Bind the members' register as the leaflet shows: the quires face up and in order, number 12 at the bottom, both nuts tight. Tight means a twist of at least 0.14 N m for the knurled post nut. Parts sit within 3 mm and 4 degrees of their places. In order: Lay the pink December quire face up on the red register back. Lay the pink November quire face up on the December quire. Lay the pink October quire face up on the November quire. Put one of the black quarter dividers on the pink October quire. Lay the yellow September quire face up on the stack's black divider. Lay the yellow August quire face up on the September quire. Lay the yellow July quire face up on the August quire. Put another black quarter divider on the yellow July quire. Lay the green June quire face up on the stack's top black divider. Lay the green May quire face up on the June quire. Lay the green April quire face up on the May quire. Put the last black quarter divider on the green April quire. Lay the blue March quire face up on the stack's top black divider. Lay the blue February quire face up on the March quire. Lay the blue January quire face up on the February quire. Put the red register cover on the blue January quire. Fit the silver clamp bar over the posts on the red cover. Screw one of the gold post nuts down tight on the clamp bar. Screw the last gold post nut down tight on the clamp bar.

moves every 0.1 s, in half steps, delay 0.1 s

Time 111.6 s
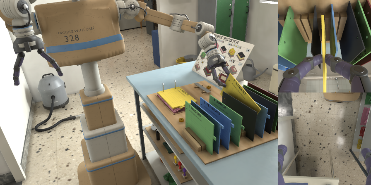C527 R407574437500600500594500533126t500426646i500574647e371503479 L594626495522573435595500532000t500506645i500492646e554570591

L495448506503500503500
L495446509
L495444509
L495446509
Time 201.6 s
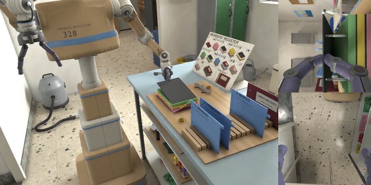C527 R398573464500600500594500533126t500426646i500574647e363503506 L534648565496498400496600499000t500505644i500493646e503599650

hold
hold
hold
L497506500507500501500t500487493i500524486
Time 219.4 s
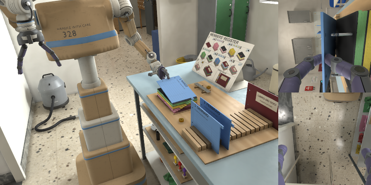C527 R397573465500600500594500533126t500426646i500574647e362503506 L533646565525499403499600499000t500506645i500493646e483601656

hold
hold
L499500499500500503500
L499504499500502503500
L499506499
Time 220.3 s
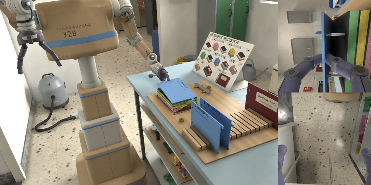C527 R397573465500600500594500533126t500426646i500574647e362503506 L534649565524500403498600500000t500506645i500493646e484602655

hold
hold
L499506501506500503500t500486493i500524486
L499514501514500505500t500499500i500501500
L499508499523500508500t500502500i500498500
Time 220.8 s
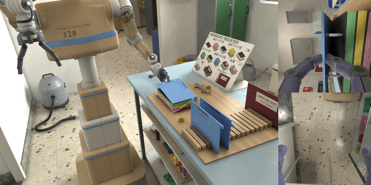C527 R397573465500600500594500533126t500426646i500574647e362503506 L534650565524502403497600501000t500507645i500493646e484602655

L500498497531500510500t500502500i500498500
L498494496536500512500
L500492497536500512500t500501500
L500492497536500512500
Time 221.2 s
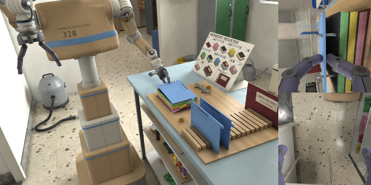C527 R397573465500600500594500533126t500426646i500574647e362503506 L534652564523524406490597522003t500509645i500490647e484598660

L500492497536500512500
L499494501531500510500t500500499
L496496507524500509500
L492498517514500505500t500499499
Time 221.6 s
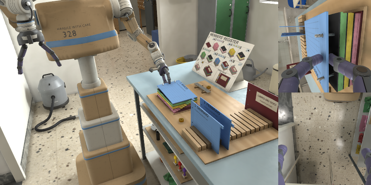C527 R397573465500600500594500533126t500426646i500574647e362503506 L534652564520548415482587546005t500511646i500490647e488594663

L490500526
L488490527t500498499i500501499
L492474523503502497500
L506446505510510490500t500500501i500499500
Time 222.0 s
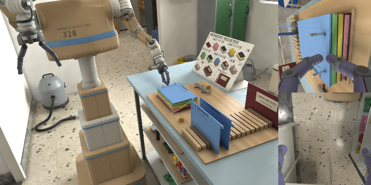C527 R397573465500600500594500533126t500426646i500574647e362503506 L533652568519554418480584551004t500510645i500490647e488590667

L524420484516520480500t500501501
L537418458523528472500t500502501
L542432441524532468500
L546446425524536465500
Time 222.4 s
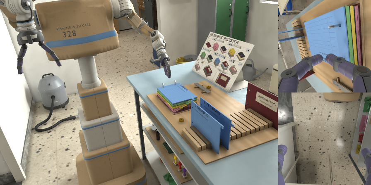C527 R397573465500600500594500533126t500426646i500574647e362503506 L537638566516561423498579562005t500511645i500489646e501583668

L545458416522536465500
L540472411519536463500
L534486408517538461500
L528502411513538460500
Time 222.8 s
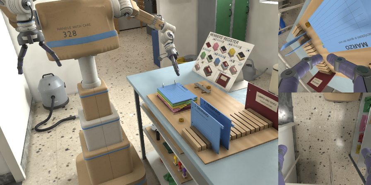C527 R397573465500600500594500533126t500426646i500574647e362503506 L547630548514569429534564569006t500512646i500489646e527576653

L524512416510536460500
L517524420507536457500
L510530425506536456500
L499538428506536456500
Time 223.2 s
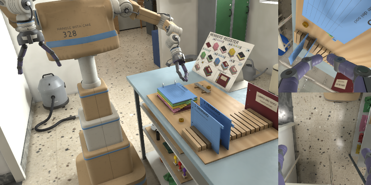C527 R397573464500600500594500533126t500426646i500574647e362503506 L553633530516571431568543560006t500512646i500489646e538576634

L492544432504534455500
L488546440503530456500
L484548447503528462500
R496498504 L481546452500522470500
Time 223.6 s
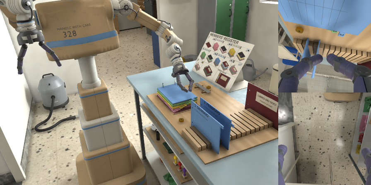C527 R397573464500600500594500533126t500426646i500574647e361503506 L554642515522567429589515542006t500512646i500489646e535586622

L482540464499514480500
L484524479
hold
hold
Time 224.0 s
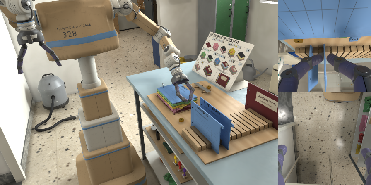C527 R397573465500600500594500533126t500426646i500574647e361503506 L552650507524565428595500531006t500512646i500489646e531592615

hold
hold
hold
B502500500
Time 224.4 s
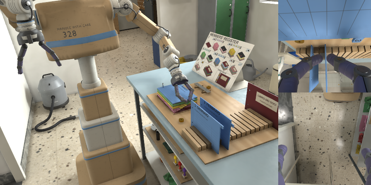C527 R397573465500600500594500533126t500426646i500574647e362503506 L552651507524565427595500532006t500512646i500489646e531592614

B509500500
B519500500
L500498497501500499500 B527500500
B532499500
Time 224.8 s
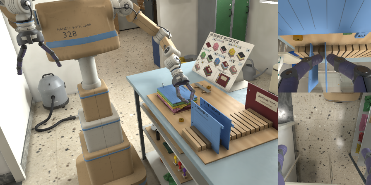C527 R399573460500600500594500533126t500426646i500574647e363503503 L553650503524564427595500532006t500512646i500489646e532592610

B533499501
B529500501
B522500500
L496494507 B512500500
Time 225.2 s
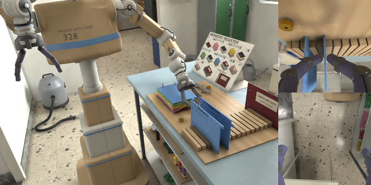C527 R403573447500600500594500534126t500426646i500574647e367503490 L558651490524565428595500532006t500512646i500489646e536592599

hold
L496494504
hold
hold
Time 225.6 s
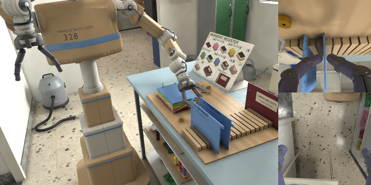C527 R404573446500600500594500534126t500426646i500574647e367502487 L558650489524565428595500532006t500512646i500489646e537592596

hold
hold
hold
hold
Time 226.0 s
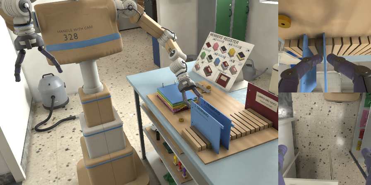C527 R404573446500600500594500534126t500426646i500574647e368503487 L558651489524565428595500532006t500512646i500489646e537592596

hold
hold
L501496487
L505494474
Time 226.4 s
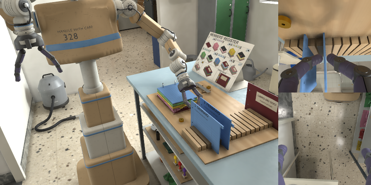C527 R404573446500600500594500534126t500426646i500574647e368503487 L558651489524565428595500532006t500512646i500489646e537592596

L506494470
L506496473
L505496477
L504494481
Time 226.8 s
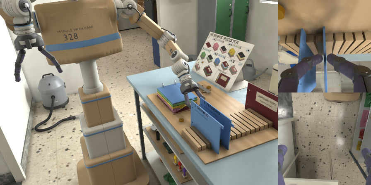C527 R404573446500600500594500534126t500426646i500574647e368503487 L560651482524565428595500532006t500512646i500489646e536593590

L502494486
L502496489
hold
L499496499
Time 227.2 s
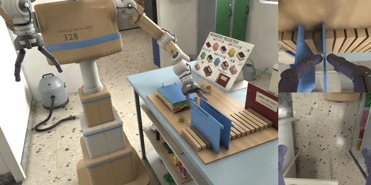C527 R404573446500600500594500534126t500426646i500574647e368503487 L561650479524565428595500532006t500512646i500489646e536593586

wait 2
Lt500496500i500505500
hold
Lt500496500i500505500
Lt500496498i500508496
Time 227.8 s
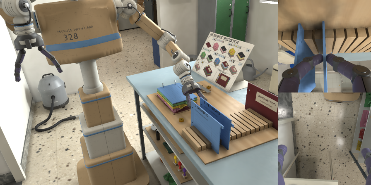C527 R404573446500600500594500534126t500426646i500574647e368503487 L561650479524565428595500532002t500509646i500491647e535593585

Lt500484491i500525485
Lt500474484i500537473
L496492502t500472482i500539470
L496474504i500539470
L497454506
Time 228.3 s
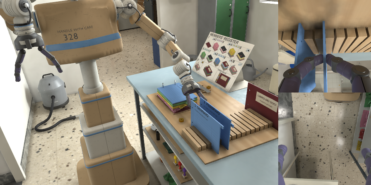C527 R404573446500600500594500534126t500426646i500574647e368503487 L561650479524565428595500532000t500507645i500493646e536593585

L496434507503500500500
L496420507506500503500
L496416507506500503500
L496418507504500501500
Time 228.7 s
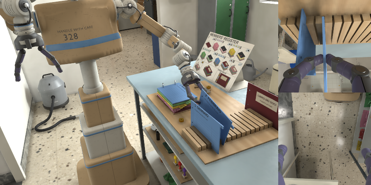C527 R404573446500600500594500534126t500426646i500574647e368503487 L561636480524567429595500532000t500507644i500494645e540589587

L496428507504500501500
L497440506504500501500i500536473
L499444504
L496448504
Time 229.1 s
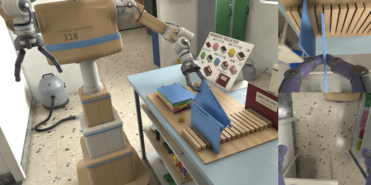C527 R404573446500600500594500534126t500426646i500574647e368503487 L561623482524569431595500532000t500505644i500496645e543583586

L495448506
L495442506
L497444506
L496454504
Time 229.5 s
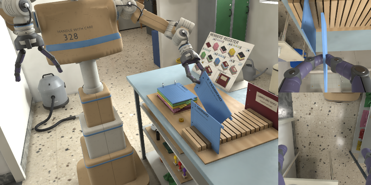C527 R404573446500600500594500534126t500426646i500574647e368503487 L560612482524569431595500532000t500506644i500495645e546579584

L496472504i500538471
hold
hold
hold
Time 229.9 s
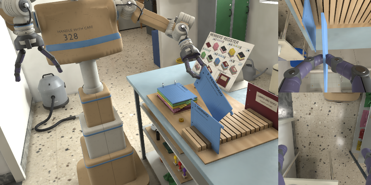C527 R404573446500600500594500534126t500426646i500574647e368503487 L560608483523569432595500532000t500507644i500494646e547576582

B496500500
B483500500
B468500500
B459500500
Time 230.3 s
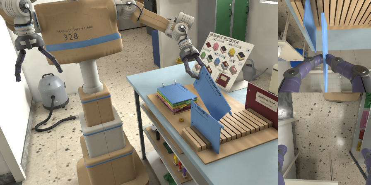C527 R403574449499600501594500534126t500426646i500574647e367503490 L559609486523570432595500532000t500507644i500493646e546576585

B460500500
B472500500
hold
hold
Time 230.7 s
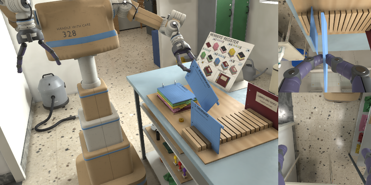C527 R397572465500600499594500534126t500426646i500574647e362503504 L553607502524569431595500532000t500507644i500493646e541576599

hold
hold
hold
hold
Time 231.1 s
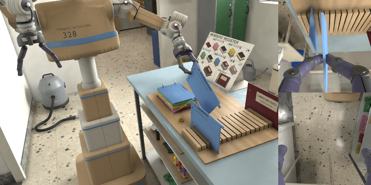C527 R398574462500600500594500534126t500426646i500574647e362503505 L554608499523569432595500532000t500507644i500493646e541576599

hold
hold
hold
hold
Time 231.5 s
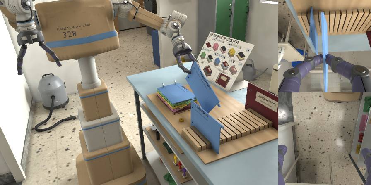C527 R398573463500600500594500534126t500426646i500574647e362503505 L554608500523569432595500532000t500507644i500493646e541576600

L500486494497496506500
L504480487495492511500
L502484489491486519500
L499492499488482522500
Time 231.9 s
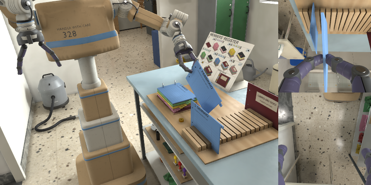C527 R398573463500600500594500534126t500426646i500574647e362503505 L555606498522569431593506536000t500507644i500493646e541576598

L497498509485480525500
L495502514484478526500
L494504519483476527500
L489504523481476526500
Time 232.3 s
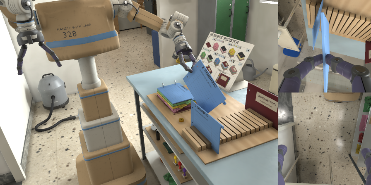C527 R398573463500600500594500534126t500426646i500574647e362503505 L555607499520565427583527548000t500507644i500493646e540579601

L488506527482478525500
L487510534481478523500i500540469
L484512540480478525500
L482514546478478523500
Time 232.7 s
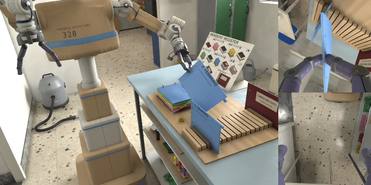C527 R398573463500600500594500534126t500426646i500574647e362503505 L553609505521560423568548556000t500507644i500493646e537584611

L478516550477478525500
L476518557475480523500e443546575
L474518563474482522500
L471520569472482521500
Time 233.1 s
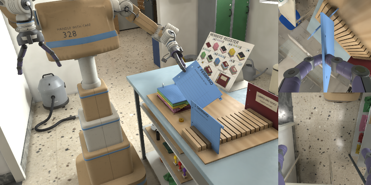C527 R398573463500600500594500534126t500426646i500574647e362503505 L548613517523549416546570554000t500507644i500493646e526593631

L468522575471482519500
L469522577471484519500
L467524582468486519500
L467524582467488518500
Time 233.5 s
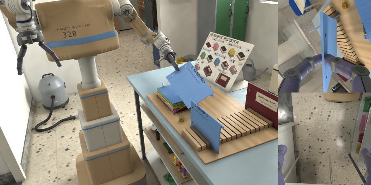C527 R398573463500600500594500534126t500426646i500574647e362503505 L543618531527537411530584544000t500506644i500493646e509599645

L467526585465490520500
L467526582467494518500t500475485i500541468
L469526580467496518500
L469526577465498520500
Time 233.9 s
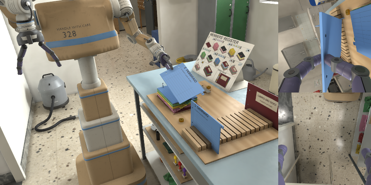C527 R398573463500600500594500534126t500426646i500574647e362503505 L537623549529519406515596524000t500506644i500493647e486597658

L471528572467500518500
L475530567471500517500
L485532551481500512500t500476485i500542466
L493530534488500507500
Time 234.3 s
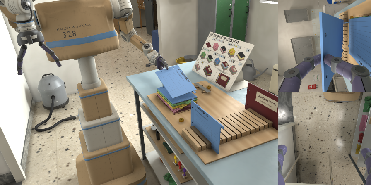C527 R398573463500600500594500534126t500426646i500574647e363503505 L531629564528503404502600504000t500506644i500492647e475594663

L496518516
hold
hold
hold
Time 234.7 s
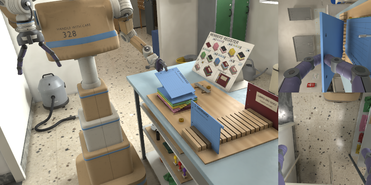C527 R398573463500600500594500534126t500426646i500574647e363503505 L531633567528500404500600500000t500506644i500492647e475595662

L508504494499508501500
L517514488497512503500
L514520491497508503500
L504524498
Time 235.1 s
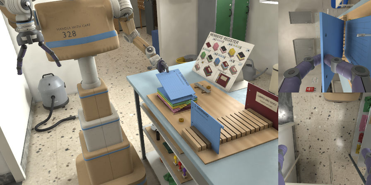C527 R398573463500600500594500534126t500426646i500574647e363503505 L533635565523499403499600499000t500506644i500492647e480596661

L499534501
L496542502
L497540500
L500532500
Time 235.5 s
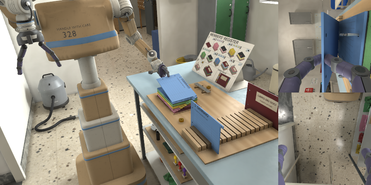C527 R398573463500600500594500534126t500426646i500574647e362503505 L534643565523499403498600498000t500506644i500493647e483599657

L499516501
hold
hold
L496496502501500501500
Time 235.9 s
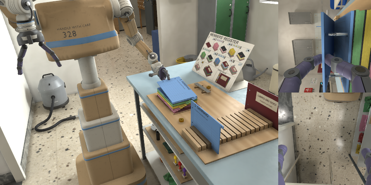C527 R398573463500600500594500534126t500426646i500574647e363503505 L534647565523499403498600498000t500506644i500493646e485600655

hold
Lt500476486i500542465
L499498501
L499500501
L500502500
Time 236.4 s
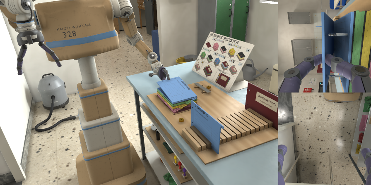C527 R398573463500600500594500534126t500426646i500574647e363503505 L534647565523500403498600499000t500507644i500493646e485600655

L499504501
L497506500
L497506500
L499506501
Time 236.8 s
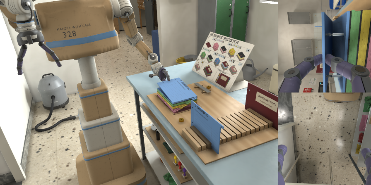C527 R398573463500600500594500534126t500426646i500574647e363503505 L534649565523500403498600499000t500507644i500493646e485601654

hold
hold
hold
L497504500504500501500t500487494i500524486
L499510499510500504500t500499500i500501500
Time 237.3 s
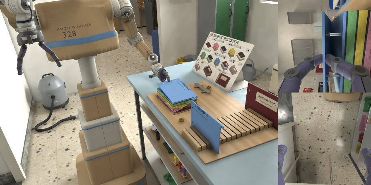C527 R398573463500600500594500534126t500426646i500574647e363503505 L534650565523500403498600499000t500507644i500493646e486601654

L499506499517500508500t500502500i500498500
L500498497524500509500
L500494494530500509500t500503500i500501499
L500494494531500510500
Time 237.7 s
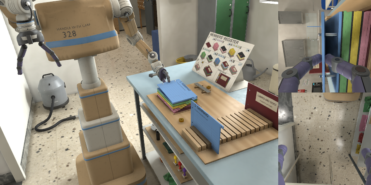C527 R398573463500600500594500534126t500426646i500574647e363503505 L534651565523512403493599511001t500507644i500489647e485599657

L500494497531500510500
L500494497531502510500t500502501i500502499
L500492497531502510500
L500492497531500510500i500502499
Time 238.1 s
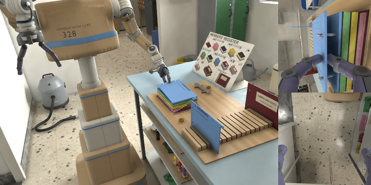C527 R398573463500600500594500534126t500426646i500574647e363503505 L534651564520536409486593533003t500510644i500490646e486594662

L497494503526498508500
L495494511517500505500
L491496522i500502500
L488498527t500498499
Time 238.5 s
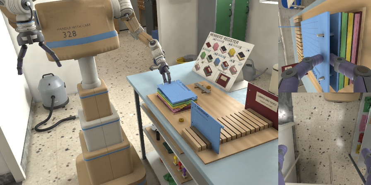C527 R398573463500600500594500534126t500426646i500574647e363503505 L534651564518553417480584550005t500511645i500490646e491591664

L487500529
L490498526t500498499i500501500
L493498516i500497500
Lt500501501
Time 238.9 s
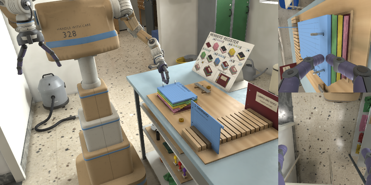C527 R398573463500600500594500534126t500426646i500574647e362503505 L532651570517554418480584551001t500510645i500492646e488588667

Lt500502501
Lt500502501
Li500499501
L499496499
L498498496
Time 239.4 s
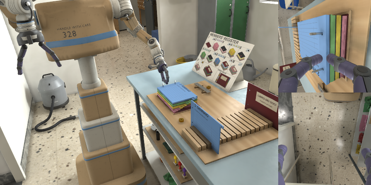C527 R398573463500600500594500534126t500426646i500574647e363503505 L532651570517554417480584551006t500511646i500489647e488588667

L500498494
L500498494
hold
hold
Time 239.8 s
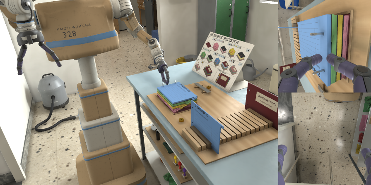C527 R398573463500600500594500534126t500426646i500574647e363503505 L532651569517554417480584551007t500511646i500488647e489589667

hold
L497482506
L496462507501502499500
L500440492505506491500
L507422469511512483500
